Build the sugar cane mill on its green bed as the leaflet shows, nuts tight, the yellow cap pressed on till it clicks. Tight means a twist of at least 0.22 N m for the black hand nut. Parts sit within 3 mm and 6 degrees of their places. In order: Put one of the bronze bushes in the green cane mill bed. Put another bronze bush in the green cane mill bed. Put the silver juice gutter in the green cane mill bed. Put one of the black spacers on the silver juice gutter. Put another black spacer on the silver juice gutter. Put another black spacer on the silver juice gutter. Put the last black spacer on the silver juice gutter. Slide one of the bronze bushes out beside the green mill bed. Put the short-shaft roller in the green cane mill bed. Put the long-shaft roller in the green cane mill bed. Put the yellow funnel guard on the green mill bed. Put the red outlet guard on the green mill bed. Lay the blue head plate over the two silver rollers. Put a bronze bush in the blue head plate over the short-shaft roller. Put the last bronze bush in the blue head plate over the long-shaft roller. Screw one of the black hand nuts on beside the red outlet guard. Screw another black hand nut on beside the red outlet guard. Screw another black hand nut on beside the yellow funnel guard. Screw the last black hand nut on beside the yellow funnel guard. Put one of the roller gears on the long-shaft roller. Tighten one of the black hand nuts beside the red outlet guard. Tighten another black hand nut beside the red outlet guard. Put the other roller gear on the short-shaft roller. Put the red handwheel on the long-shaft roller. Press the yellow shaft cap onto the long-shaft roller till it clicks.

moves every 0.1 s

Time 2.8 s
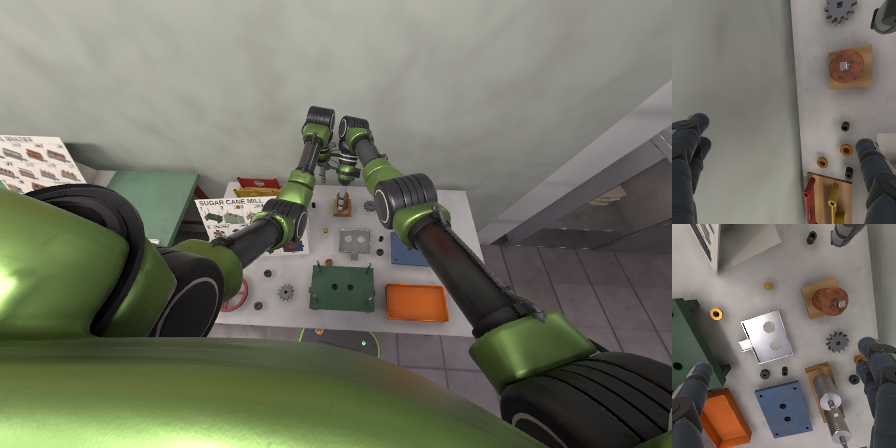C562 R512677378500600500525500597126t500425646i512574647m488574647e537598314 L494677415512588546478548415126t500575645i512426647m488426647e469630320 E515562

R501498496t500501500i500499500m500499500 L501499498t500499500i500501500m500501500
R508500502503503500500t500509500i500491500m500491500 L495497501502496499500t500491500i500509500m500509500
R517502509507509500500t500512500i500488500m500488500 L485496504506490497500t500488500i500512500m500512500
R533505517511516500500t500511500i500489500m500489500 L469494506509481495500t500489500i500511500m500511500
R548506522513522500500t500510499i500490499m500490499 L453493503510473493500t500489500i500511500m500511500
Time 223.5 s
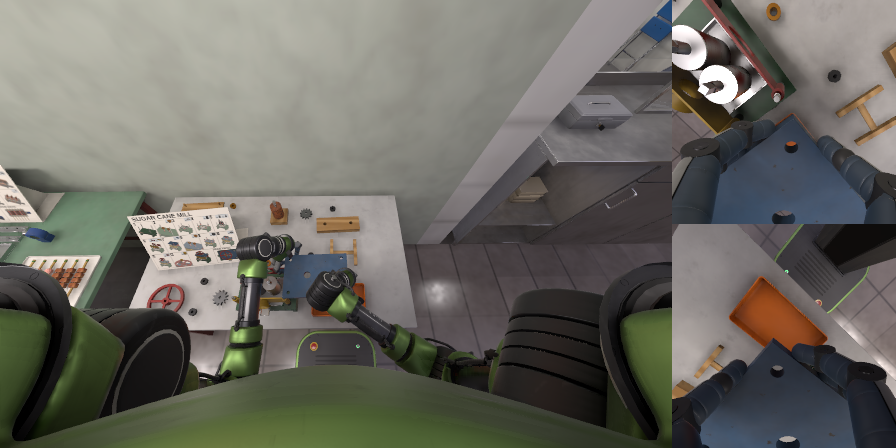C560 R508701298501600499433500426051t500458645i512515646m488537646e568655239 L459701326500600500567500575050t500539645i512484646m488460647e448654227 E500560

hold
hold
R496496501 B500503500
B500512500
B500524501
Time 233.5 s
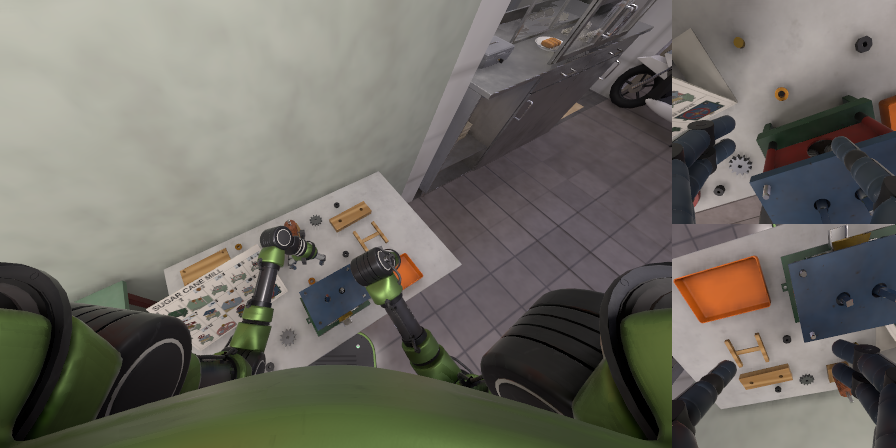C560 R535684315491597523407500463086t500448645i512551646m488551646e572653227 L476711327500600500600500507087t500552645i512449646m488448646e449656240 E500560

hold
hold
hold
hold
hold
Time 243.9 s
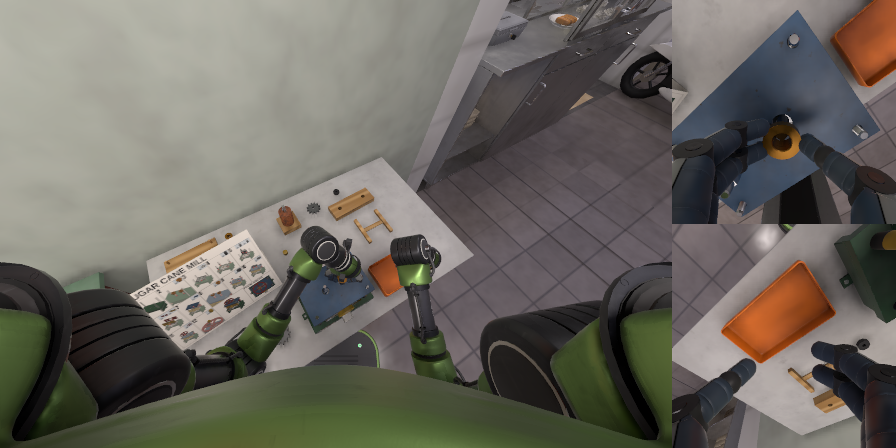C560 R566684319501597524400499506049t500466646i512533646m488533647e562653224 L509682305498600502597503475025t500521645i512479646m488479646e446656242 E500560

hold
hold
hold
L500508499
L500516499
L499520499
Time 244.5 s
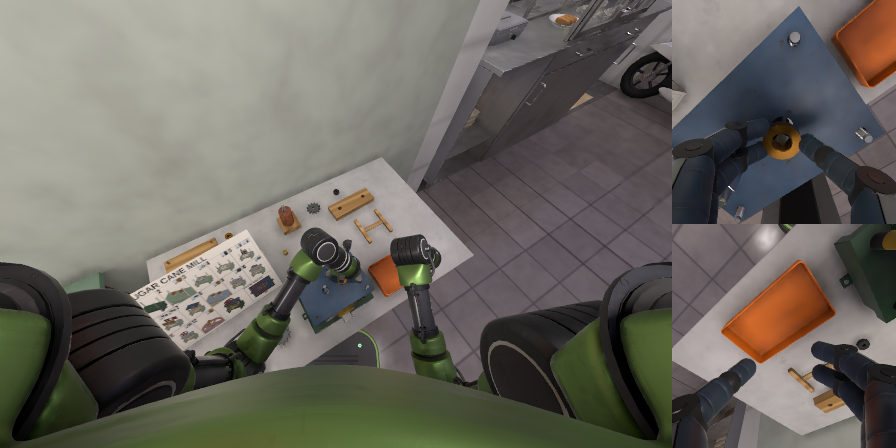C560 R566684319501597524400499506049t500466646i512533646m488533647e562653224 L508685305498600502597503475025t500521645i512479646m488479646e445656241 E500560

L499517499
L499511499
hold
hold
hold
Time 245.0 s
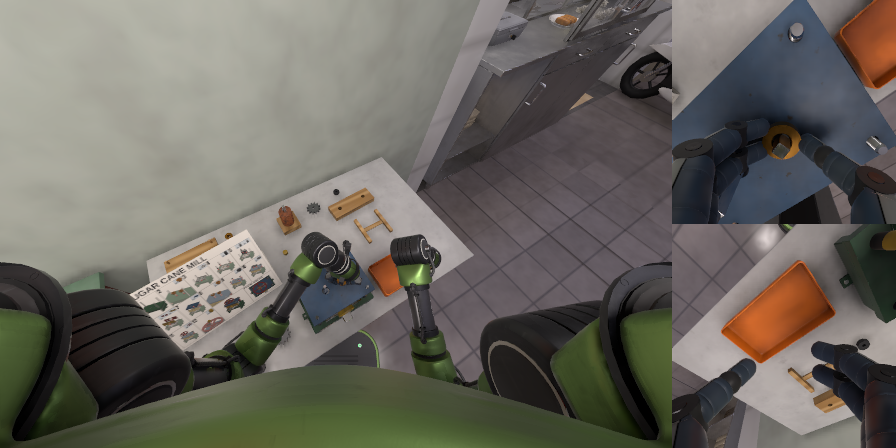C560 R566684319501597524400499506049t500466646i512533646m488533647e562653224 L508689305498600502597503475025t500521645i512479646m488479646e445656240 E500560

Lt500494499i500505499m500505499
L500500500t500501500i500501500m500501500
Lt500502500i500499500m500499500
L500499500t500503500i500498500m500498500
Lt500504500i500496499m500496499
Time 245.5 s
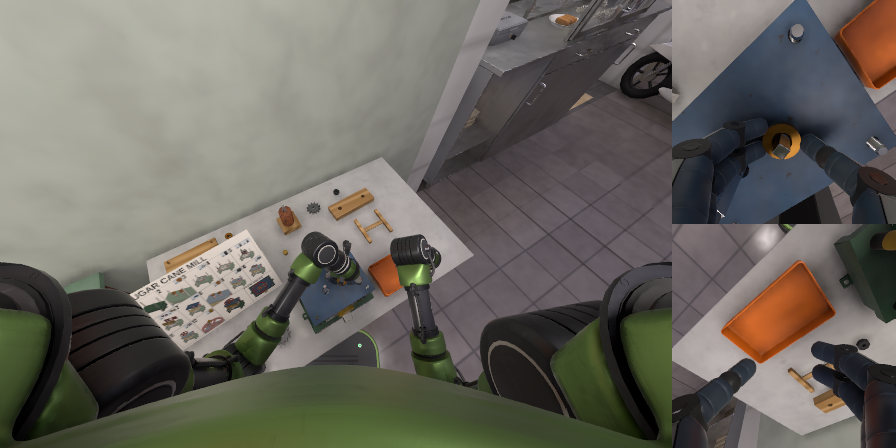C560 R566684319501597524400499506049t500466646i512533646m488533647e562653224 L508689305498600502597503475029t500523645i512477646m488477647e445656240 E500560

L500497499t500508501i500493500m500493500
L500485499i500494500m500493500
L498472501500499500500m500495500
L494466515500494500500m500498500
L487469531500488500500
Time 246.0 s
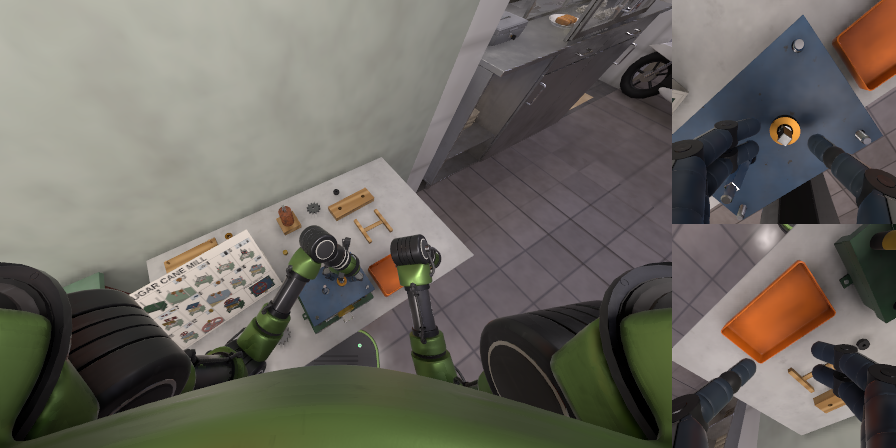C560 R566684319501597524400499506049t500466646i512533646m488533647e562653224 L508683306498600502597503476043t500530646i512471646m488470647e446656242 E500560

L480483547500482500500
L473498556500478500500
L467510559500476500500
L463517559500476500500
L459520557500476500500
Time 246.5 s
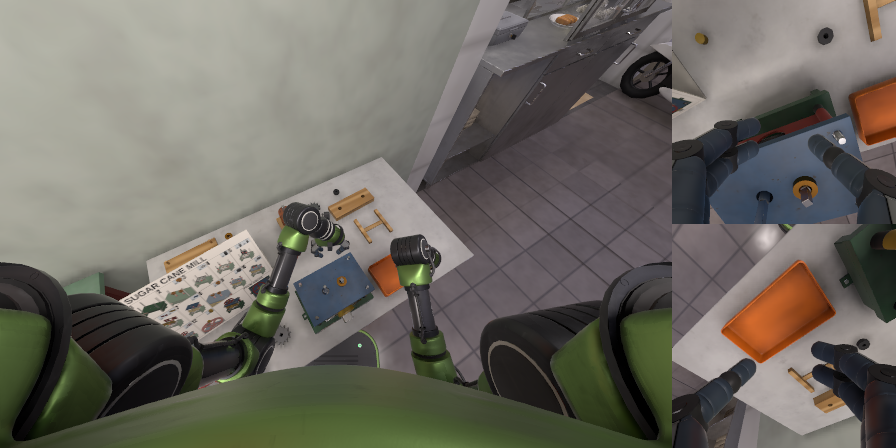C560 R566684318501597524400499506049t500466646i512533646m488533647e562653224 L496682330498600500600502508043t500530646i512471646m488470647e451656251 E500560

L456522554501476500500
L452522551501477500500
L450522548501478500500
L447522546501478500500
L444522543501478500500
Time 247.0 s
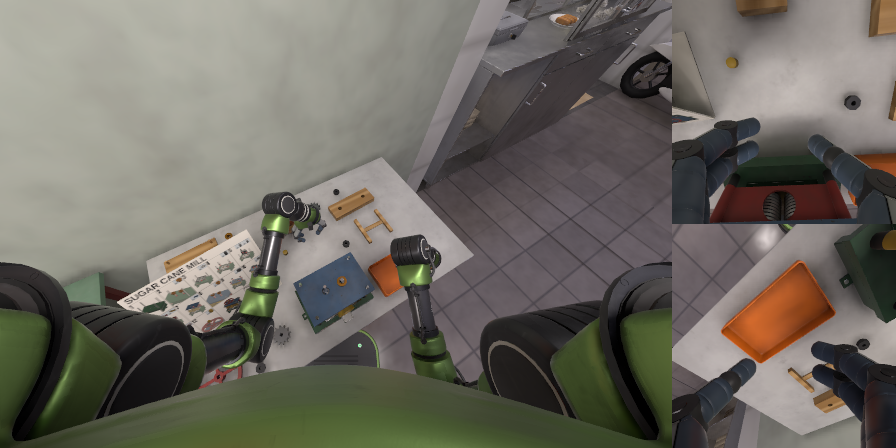C560 R566684318501597524400499506049t500466646i512533646m488533647e562653224 L479690348499600499593501536043t500530646i512471646m488470647e450655259 E500560

L442521539501479500500
L440521536501479500500
L438520533501479500500
L436520530501479500500
L435520527501480500500
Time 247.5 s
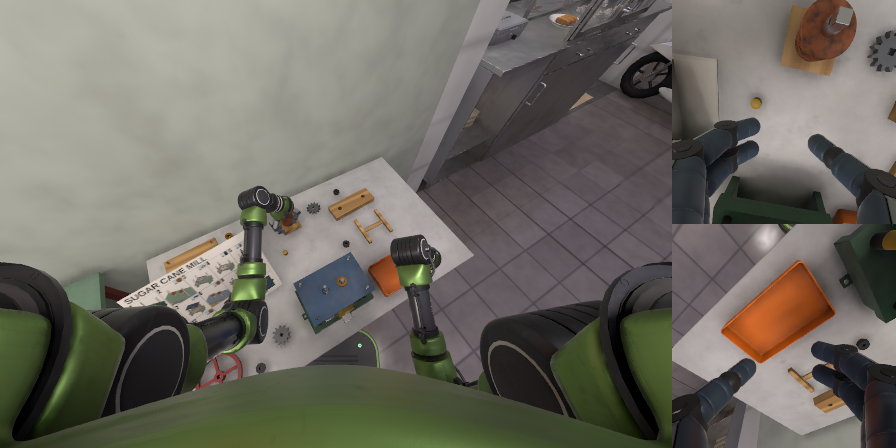C560 R566684318501597524400499506049t500466646i512533646m488533647e562653224 L452699364500600499577501564043t500530646i512471646m488470647e446653267 E500560

L434520524501481501500
L433521520501481501500
L433523517501481501500
L433525513501481500500
L433526511501482500500
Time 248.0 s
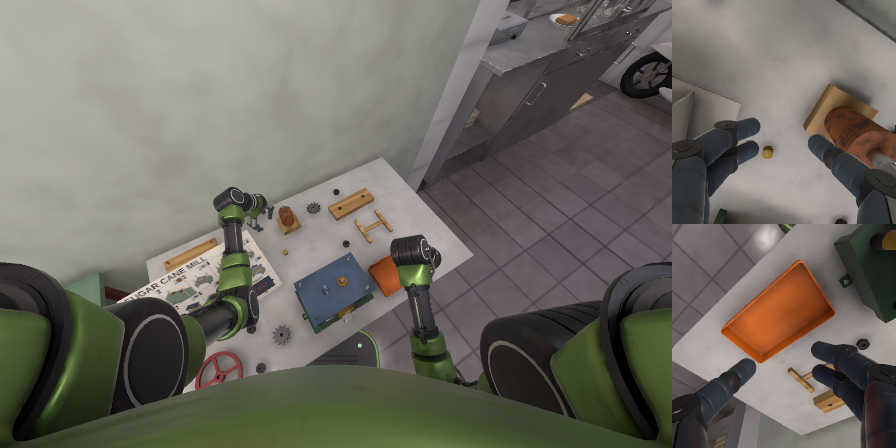C560 R566684318501597524400499506049t500466646i512533646m488533647e562653224 L427708372500600499559500581043t500530646i512471646m488470647e440651274 E500560

L432527507501482500500
L432527505501483501500
L432526501500483501500
L432526499500483501500
L433526496500483501500
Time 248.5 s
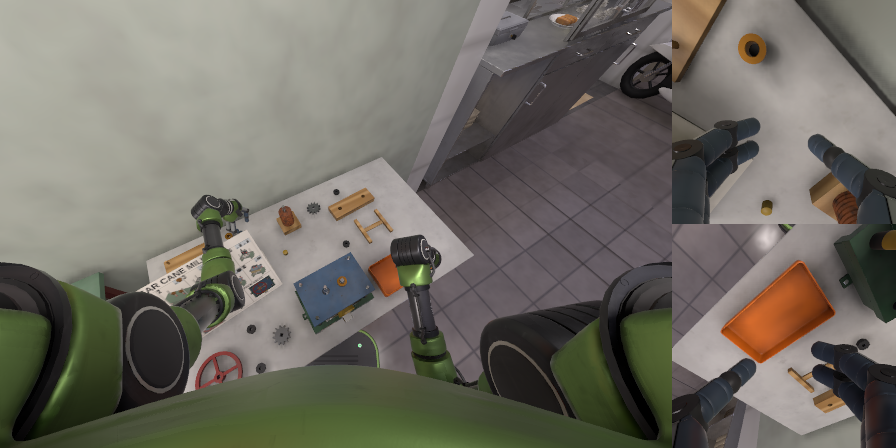C560 R566684318501597524400499506049t500466646i512533646m488533647e562653224 L397720374501600500535500594043t500530646i512470646m488470647e430646281 E500560

L435525494501484501500
L444521493501486501500
L457515493501489500500
L474508495
L488503497
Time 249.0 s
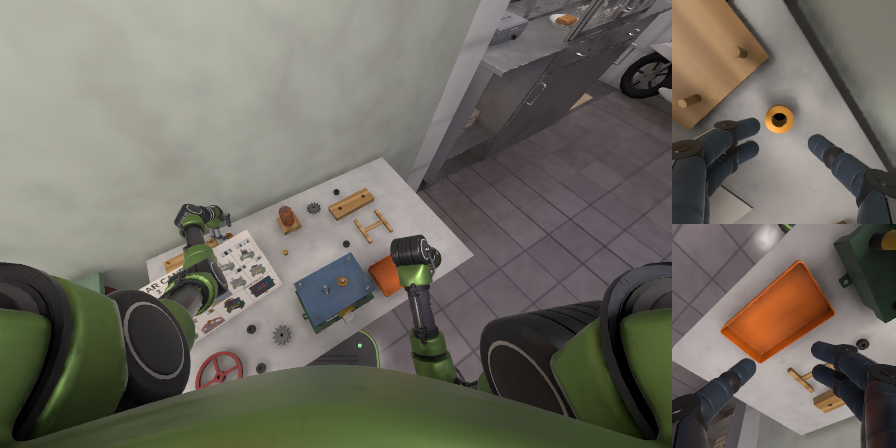C560 R567684318501597524400500506049t500466646i512533646m488533647e563653224 L378727372501600500520499598043t500530646i512470646m488470647e420641287 E500560

L496500498500499501500
hold
hold
hold
L501509499t500505500i500496500m500496500
L501517498
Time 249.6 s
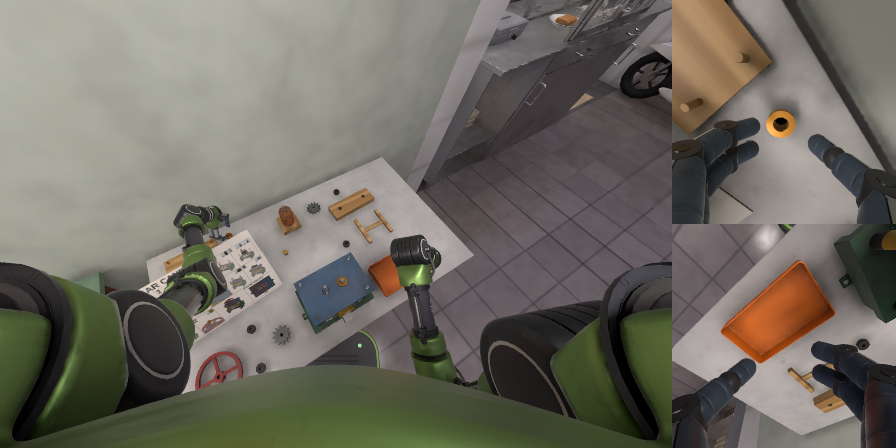C560 R567684318501597524400500506049t500466646i512533646m488533647e562653224 L377728371500600500519500598044t500531646i512470646m488470647e419640287 E500560

L501523498500500501500i500496500
L501522498
L501518498
L501512498
L501507498
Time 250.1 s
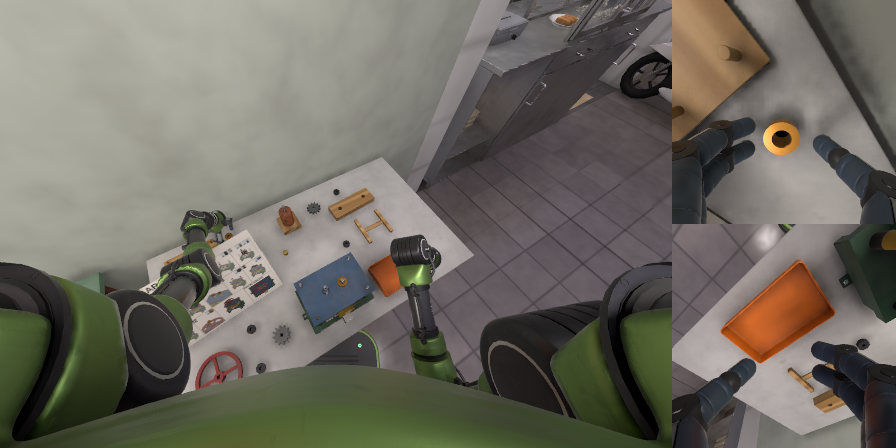C560 R567684318501597524400500506049t500466646i512533646m488533647e562653224 L377737371500600500519500598052t500535646i512466646m488467646e416636292 E500560

hold
hold
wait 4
Lt500495500i500505500m500505500
hold
Lt500495500m500505500
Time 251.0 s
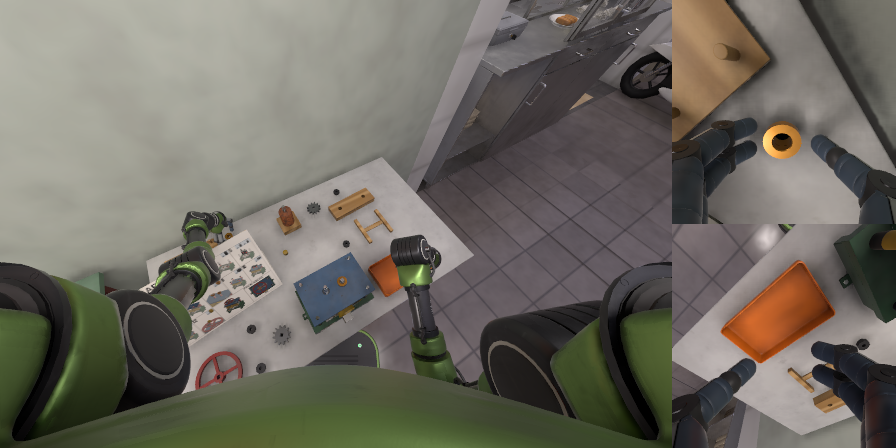C560 R567684318501597524400500506049t500466646i512533646m488533647e562653224 L377737371500600500519500598048t500533646i512468646m488468647e415636293 E500560

Lt500495500i500504500m500505500
Lt500494500i500504500m500505500
Lt500494500i500504500m500505500
Lt500494500i500504500m500505500
Lt500494500i500504500m500505500
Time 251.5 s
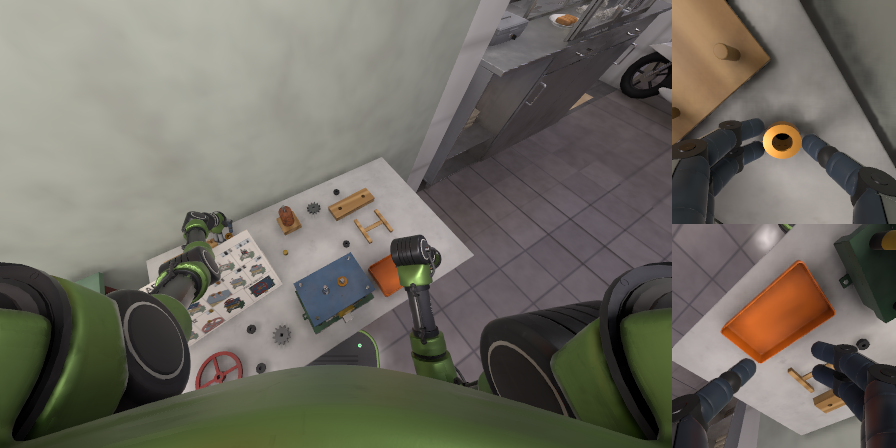C560 R567684318501597524400500506049t500466646i512533646m488533647e562653224 L377737371500600500519500598033t500525646i512474646m488476646e415636293 E500560

Lt500494500i500504500m500505500
Lt500499500i500504500m500501500
Lt500498499i500499500
Lt500493497i500503499m500505498
Lt500488496i500506498m500509497
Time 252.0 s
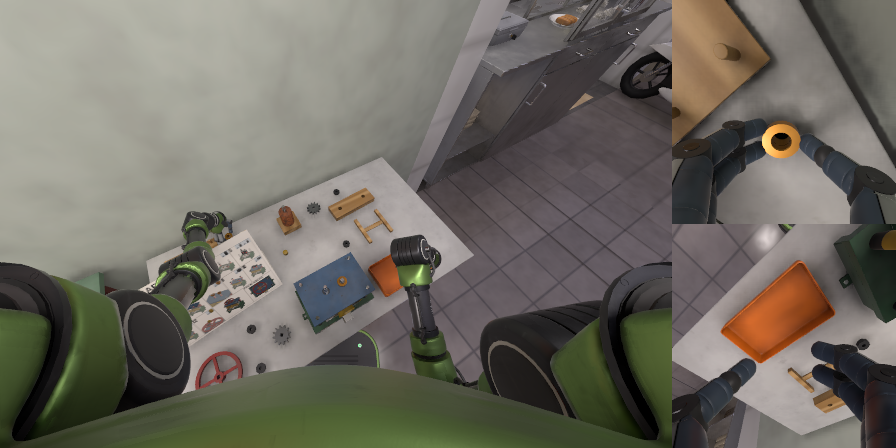C560 R567684318501597524400500506049t500466646i512533646m488533647e562653224 L377737371500600500519500598028t500522646i512477647m488477647e415636293 E500560

Lt500486495i500510497m500512497
Li500510497m500511497
hold
hold
hold
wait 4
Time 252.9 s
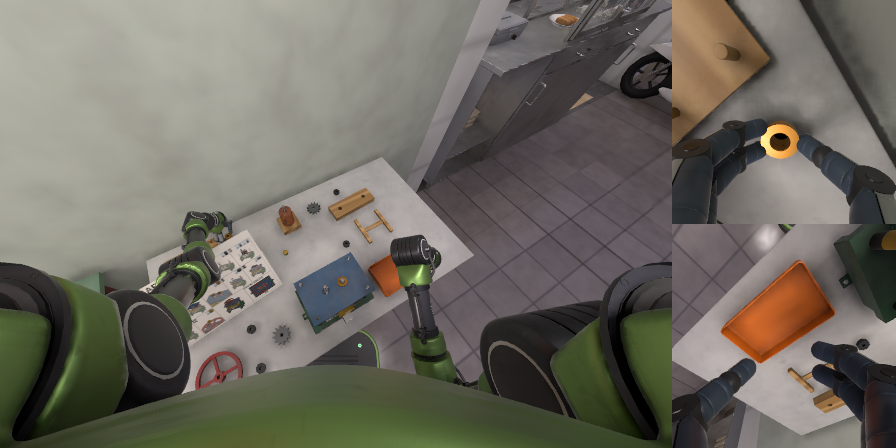C560 R567684318501597524400500506049t500466646i512533646m488533647e562653224 L377738371500600500519500598025t500520645i512477646m488478647e415636293 E500560

L500493500
L500482500
L501472499
L501468498
L501473498
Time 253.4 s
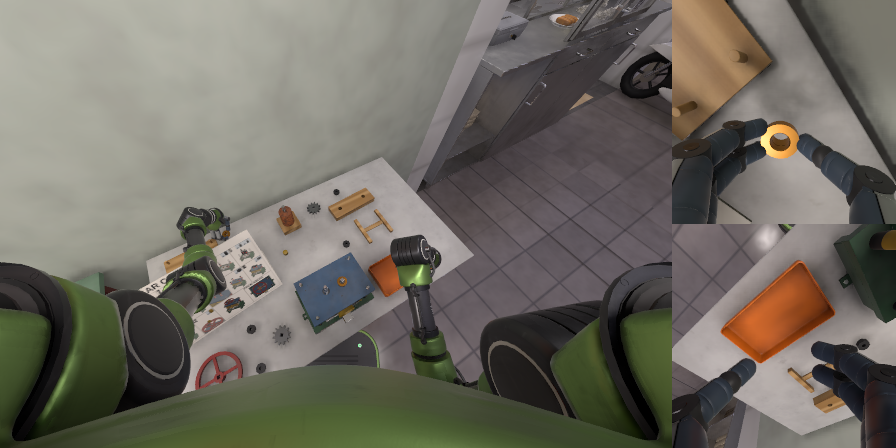C560 R567684318501597524400500506049t500466646i512533646m488533647e562653224 L377730371500600500519500598025t500519645i512477646m488478647e419640288 E500560

L501483498
hold
hold
hold
hold
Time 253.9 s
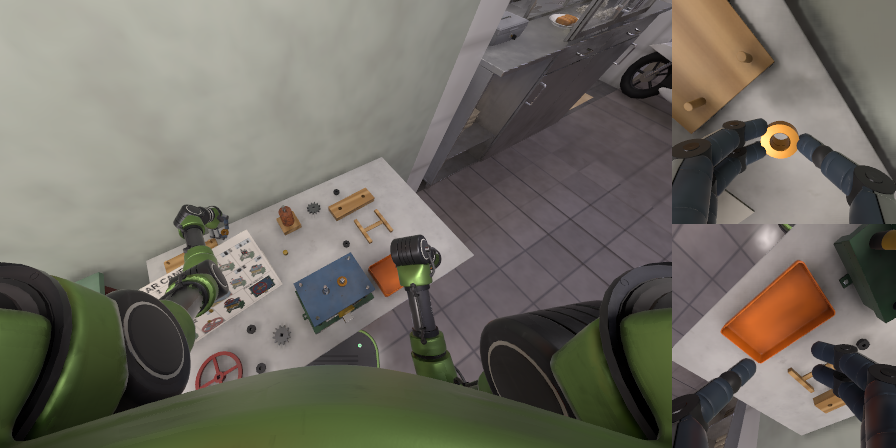C560 R567684318501597524400500506049t500466646i512533646m488533647e562653224 L377727371500600500519500598025t500519645i512477646m488478647e420641286 E500560

R511505505 L507487496500501500500
R524512512498499500500 L515474492500504500500
R539520522497499500500 L525459487500506500500
R549525528496499500500 L531449484500508500500
R555527531495499500500 L535443481499510500500t500489496i500510497m500512496
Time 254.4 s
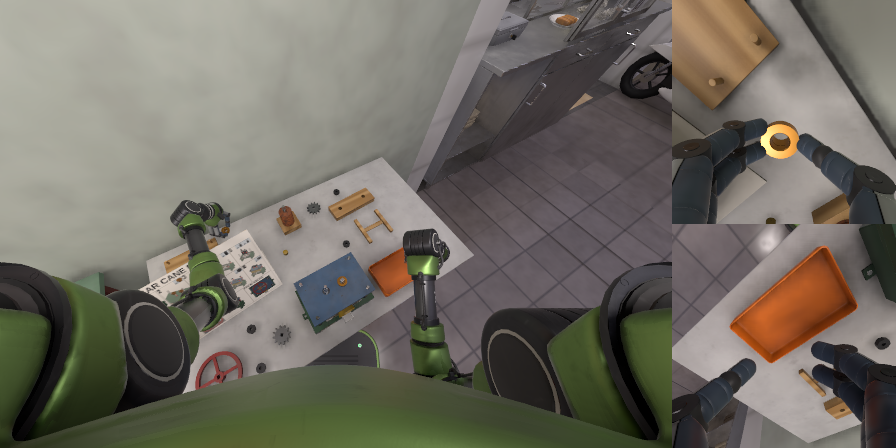C560 R578690326500598521400499505049t500466646i512533646m488533647e559655229 L385714367499600501526500597025t500519645i512477646m488478647e426646279 E500560

R557528532495500500500 L536440481499510500500
R558529532495500500500 L536439480499510500500
R558529532495499499500 L536439480499510500500
R558529532495499499500 L537439480499511499500
R558529532495499499500 L536440480499511499500
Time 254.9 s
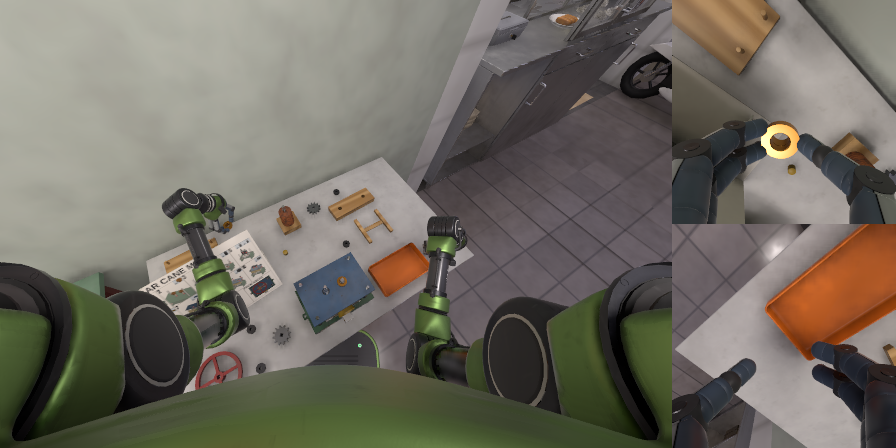C560 R599701337500599514400499504049t500466646i512533646m488533647e559656247 L398693360499600500538500593025t500520645i512477646m488478646e434651270 E500560

R557529533495499499500 L537440480499510499500
R557529533495499500500 L537441480499510500500
R557529533495499500500 L542446478499512500500
R557529533495500499500 L547455475499514500500
R557528532495500499500 L554469471499516499500
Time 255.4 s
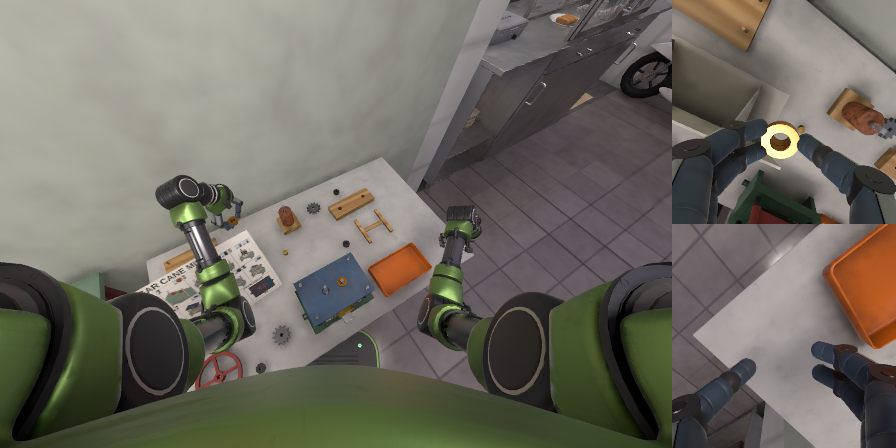C560 R624715352499600505400499503049t500466646i512533646m488533647e569652269 L415669351498600500554501584025t500520645i512477646m488478646e438653267 E500560

R554527531495499499500 L559482468499517499500
R546523527 L562491466499518499500
R536518521497499499500 L563496465499518500500
R522510512 L563498465499518500500
R510504505 L563499465499519499500
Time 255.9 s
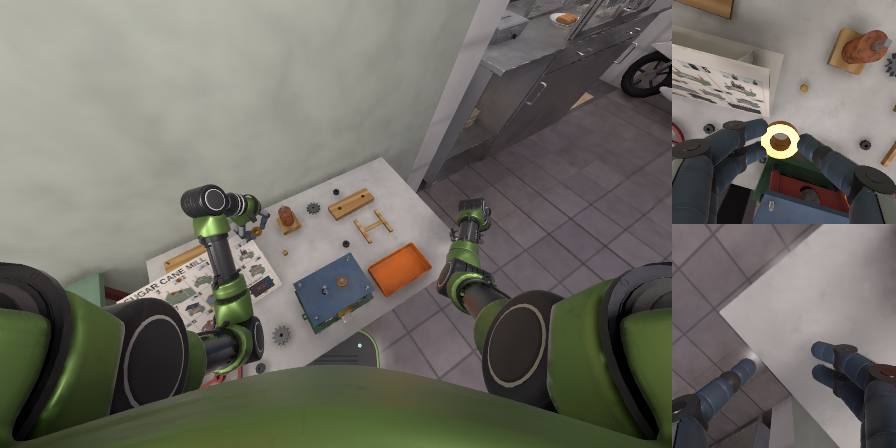C560 R639723361500600500400500502049t500466646i512533646m488533647e582642289 L438665339498600499571502571025t500520645i512477646m488478646e444655256 E500560

L564498465499519499500
L563498465500519499500
L564498465500519499500
L564499466500518499500
L564499466499518499500
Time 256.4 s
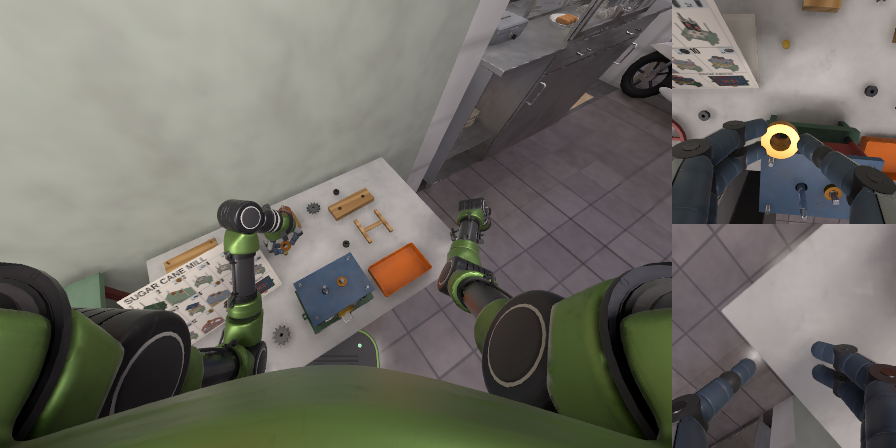C560 R640723362500600500400500502049t500466646i512533646m488533647e583641290 L466665324497600500588503548025t500520645i512477646m488478646e448656245 E500560

L564499466499518499500
L564499465499519499500
L563499465499519499500
L563499465500519499500
L564499466500519499500
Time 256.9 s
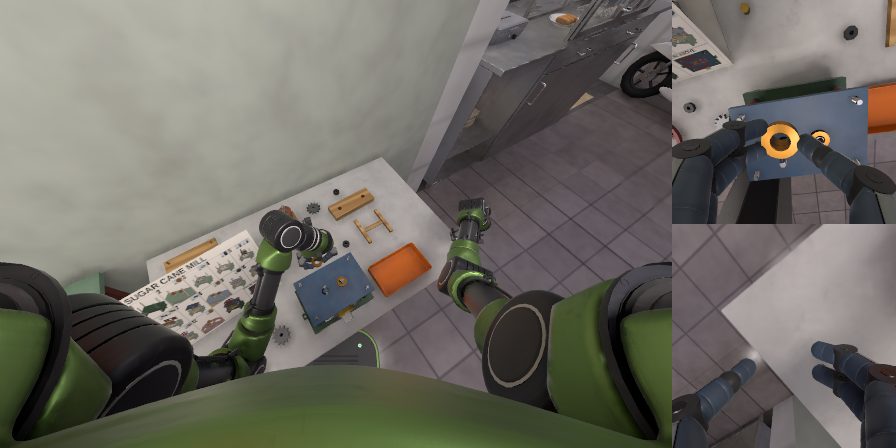C560 R640723362500600500400500502049t500466646i512533646m488533647e582641290 L492664311497600500597503524025t500520645i512477646m488478646e446656241 E500560

L564499466500518499500
L562499467499518499500
L553499471499515500500
L542499477499512499500t500490497i500511497
L526499485
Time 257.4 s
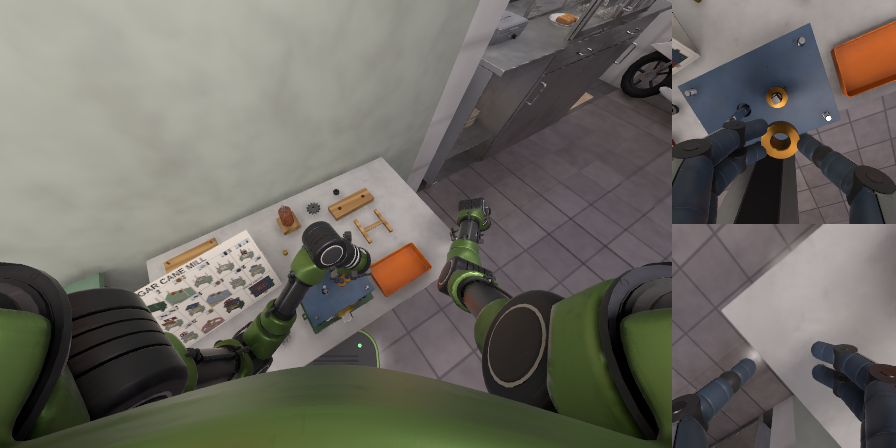C560 R640723362500600500400500502049t500466646i512533646m488533647e582641290 L513664300496600500600504503025t500520645i512478646m488478646e449656246 E500560

L513499492500504499500
hold
hold
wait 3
L499500499
L498500499
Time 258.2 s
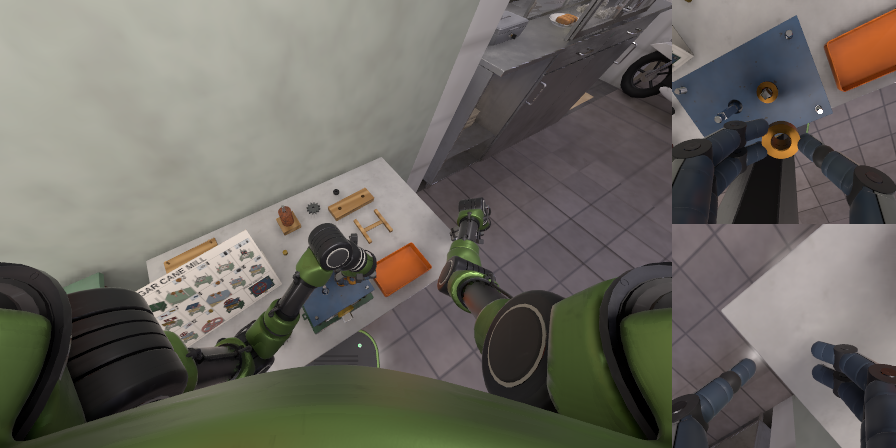C560 R640723362500600500400500502049t500466646i512533646m488533647e582641290 L515664299497600500600503501025t500520645i512478646m488479646e450656247 E500560

hold
hold
hold
hold
B500498505
B500495513
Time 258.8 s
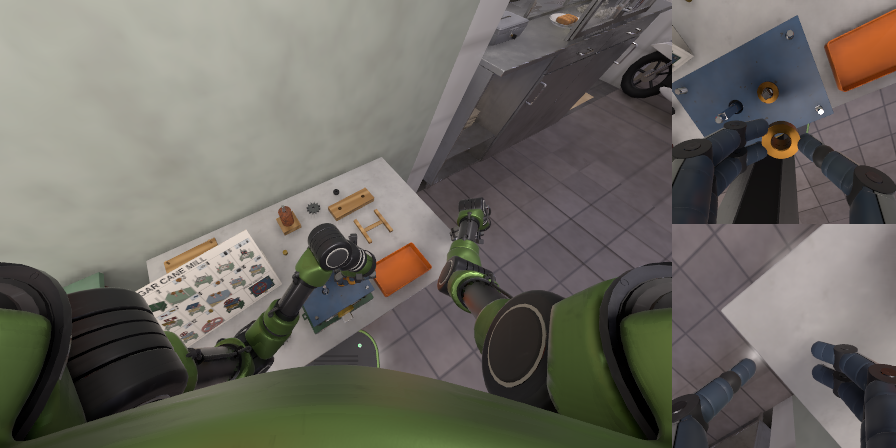C560 R640723362500600500400500502049t500466646i512533646m488533647e582641290 L515664299497600500600503501025t500520645i512478646m488479646e450656247 E500560

B499491524
B499487533
B499483543
B500479551
B500477559
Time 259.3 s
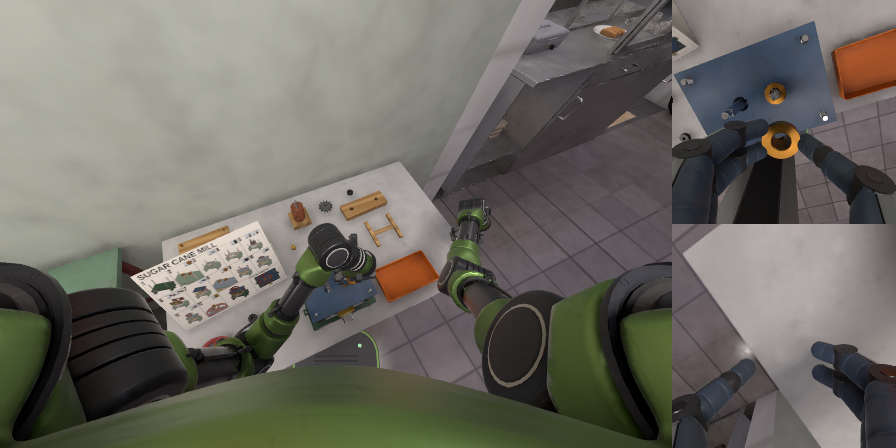C560 R640723362500600500400500502049t500466646i512533646m488533647e583641290 L515664299497600500600503501025t500520645i512478646m488479646e450656247 E500560

B500474566
B499472572
B500470577
B500469581
B500467583
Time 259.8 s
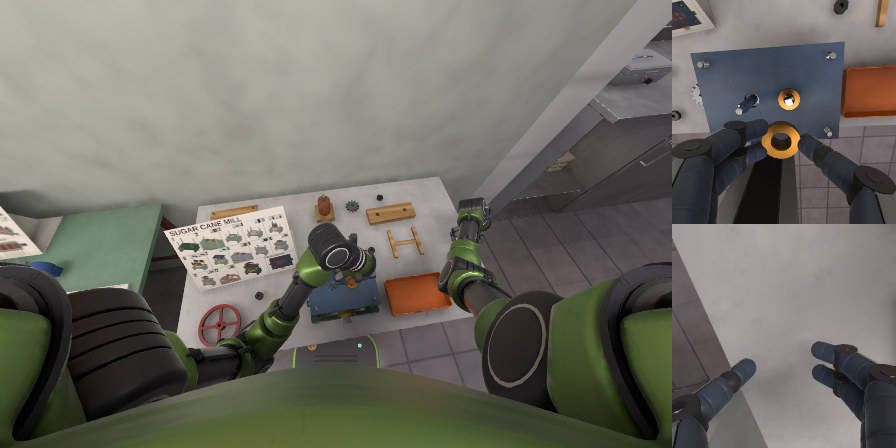C560 R640723362500600500400500502049t500466646i512533646m488533647e583641290 L515664299497600500600503501025t500520645i512478646m488479646e450656247 E500560

B500466584
B500467585
B500467584
B500468581
B500469578
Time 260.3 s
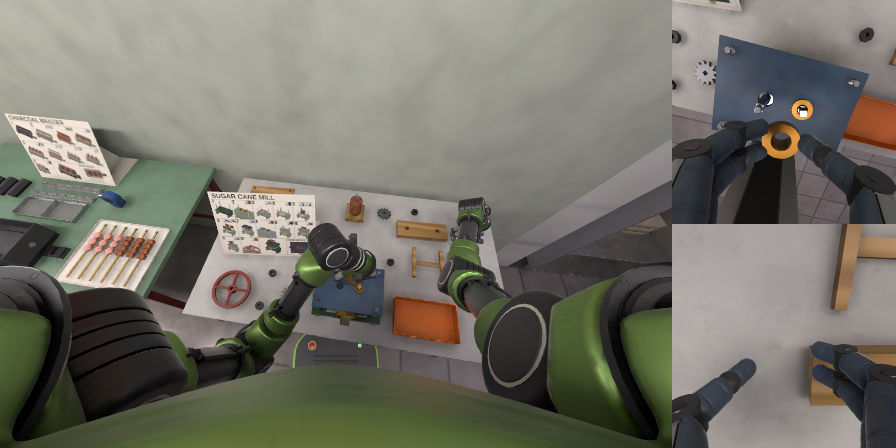C560 R640723362500600500400500502049t500466646i512533646m488533647e582641292 L515664299497600500600503501025t500520645i512478646m488479646e451656245 E500560

B500472573
B500474567
B500476561
B499479554
B499483545
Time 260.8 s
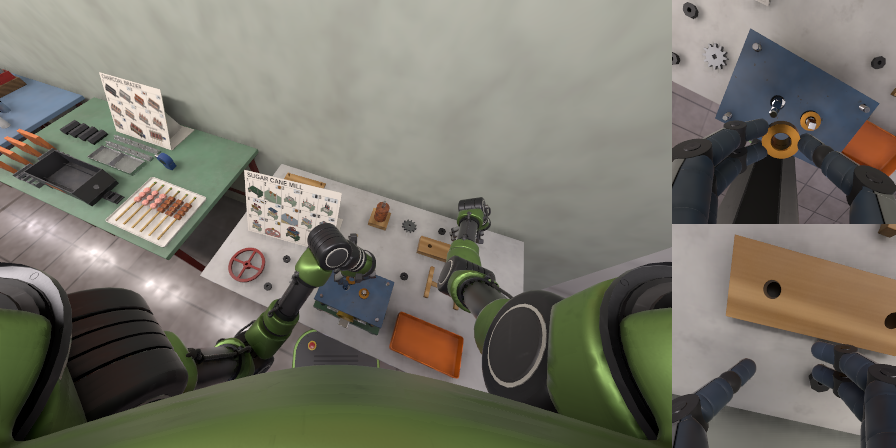C560 R640723362500600500400500502049t500466646i512533646m488533647e582641290 L515664299497600500600503501025t500520645i512478646m488479646e449656247 E500560

B499486535
B500490526
B500494516
hold
hold
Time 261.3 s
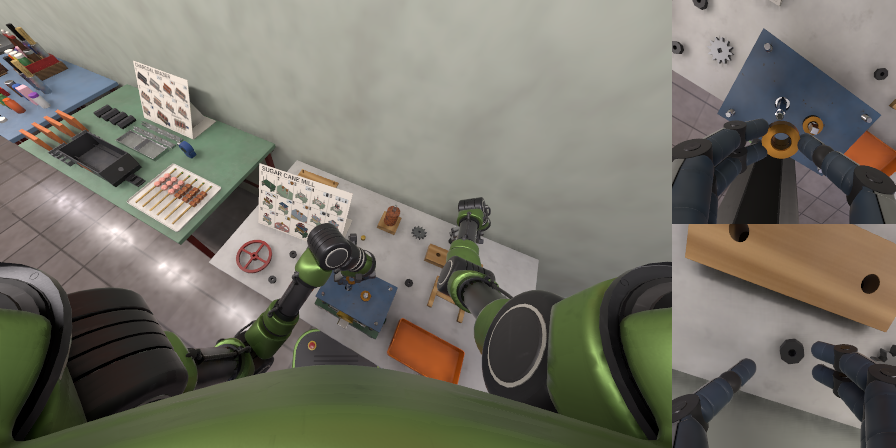C560 R639723362500600500400500502049t500466646i512533646m488533647e582641290 L515664299497600500600503501025t500520645i512478646m488479646e449656246 E500560

R499498499
hold
hold
hold
R499502499 L499502499
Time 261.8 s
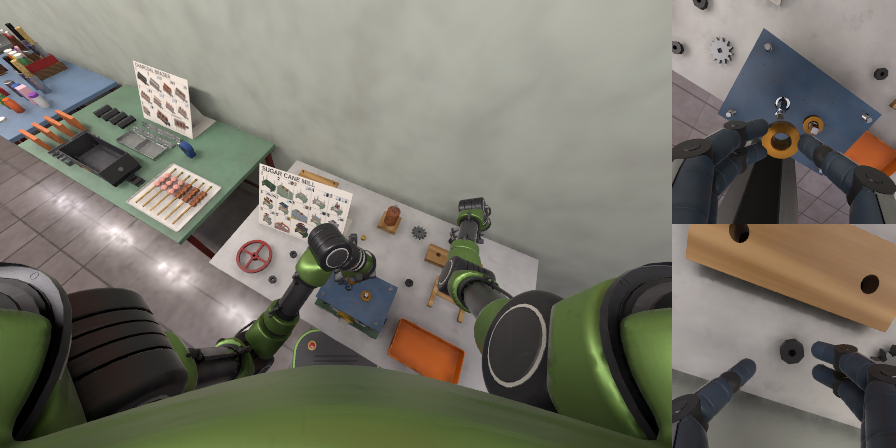C560 R640723362500600500400500502049t500466646i512533646m488533647e582641290 L515664299497600500600503501025t500520645i512478646m488479646e450656247 E500560

R499507499e500508501 L499508499e500508501
R499513499e500514501 L498514499e501515501
R499514499e500518500 L498515499e501518502
R499510499e500512501 L499510499e501513501
hold
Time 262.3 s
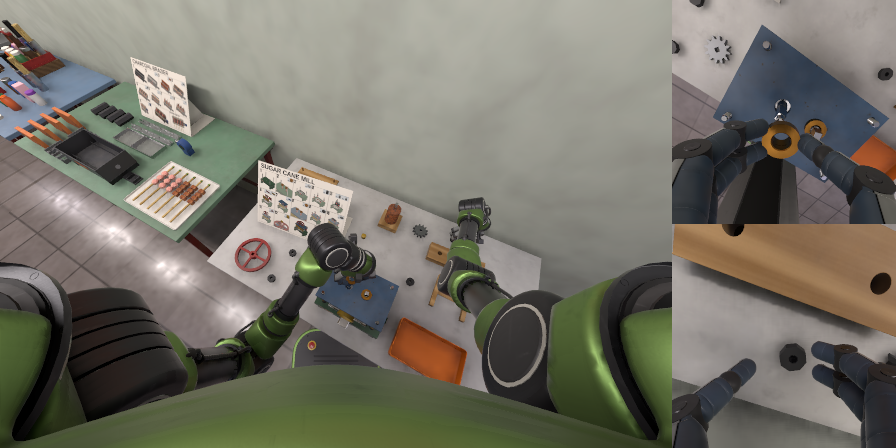C560 R640723362500600500400500502049t500466646i512533646m488533647e582641290 L515664299497600500600503501025t500520645i512478646m488479646e450656247 E500560

hold
hold
hold
R495506506500497500500 L496506501501500499500
R493514512500495500500 L494512502501500497500
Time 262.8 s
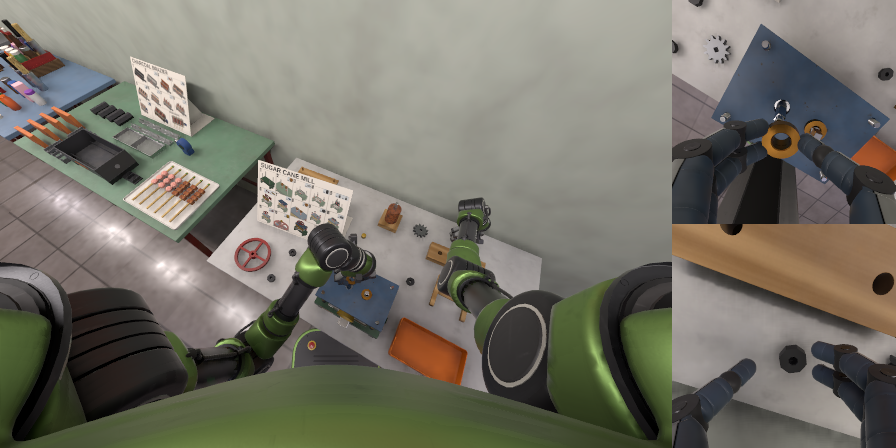C560 R640723362500600500400500502049t500466646i512533646m488533647e582641290 L515664299497600500600503501025t500520645i512478646m488479646e449656246 E500560

R492521513500494500500 L494516502
R495523509 L496516501
R497520504 L498513499
R498515501501499500500 L499510499
L500509498
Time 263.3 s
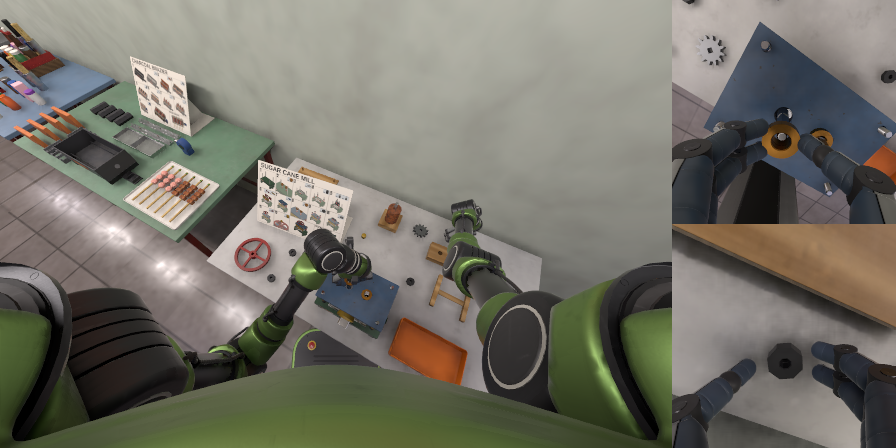C560 R638732366500600500400500496049t500466646i512533646m488533647e585635298 L514670300499600501600501501025t500520645i512478646m488479646e446656242 E500560

L499508499
L499506499
hold
hold
hold
